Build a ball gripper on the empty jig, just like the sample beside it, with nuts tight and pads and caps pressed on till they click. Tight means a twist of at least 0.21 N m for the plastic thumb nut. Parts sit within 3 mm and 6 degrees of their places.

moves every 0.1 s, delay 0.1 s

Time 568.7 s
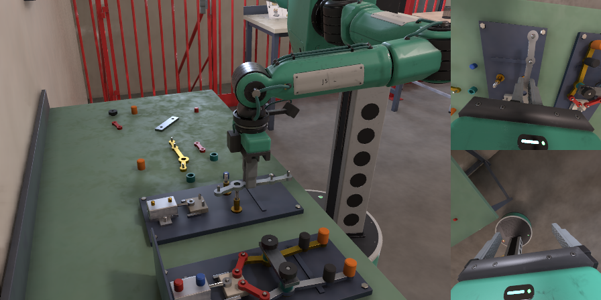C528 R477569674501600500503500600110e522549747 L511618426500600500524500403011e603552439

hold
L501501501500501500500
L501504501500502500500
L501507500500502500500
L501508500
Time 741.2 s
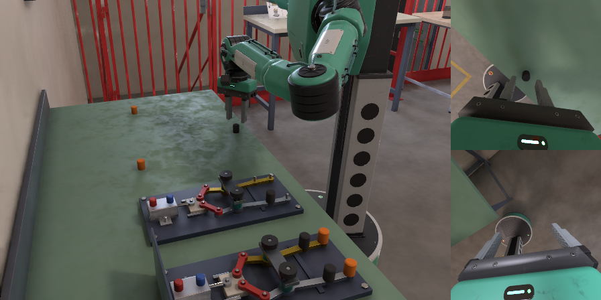C528 R477569674501600500503500600110e522550747 L507627530500600500415500553042e546574446

hold
hold
L502505499
L502512499
L501515499
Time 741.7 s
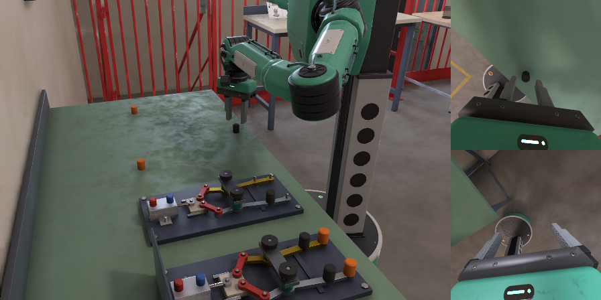C528 R477569674501600500503500600110e522550747 L507628530500600500415500553042e547574446

L501514499
L501510499
L501506499500500500460
L501502500500500500460
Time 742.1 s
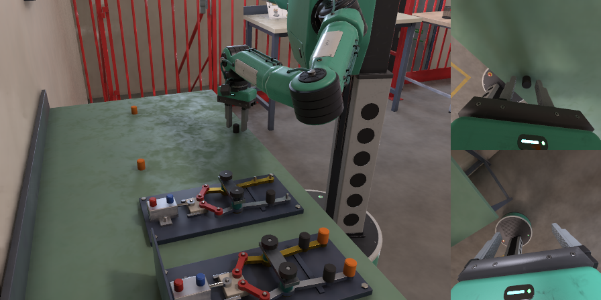C528 R477569674501600500503500600110e522550747 L507634529500600500415500553042e547576446

L501500500500500500472
hold
L500498499
L496489498
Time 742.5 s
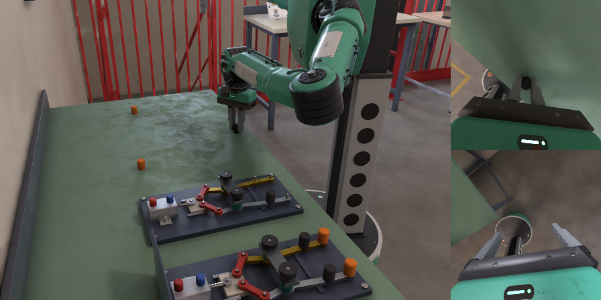C528 R477569674501600500503500600110e522550747 L507635529500600500415500553019e548577446

L490478496
L482467488e499482496
L476463478
L472466465
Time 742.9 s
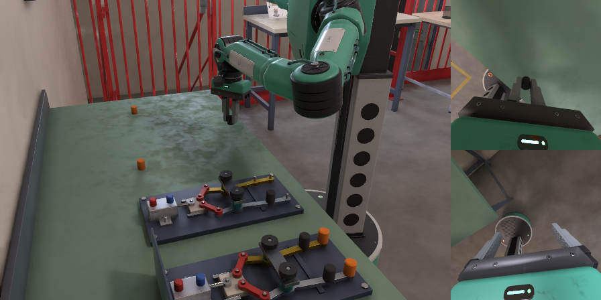C528 R477569674501600500503500600110e522550747 L501624525500600500415500553019e547572445

L473473454
L478483445
L484491441
L493496438
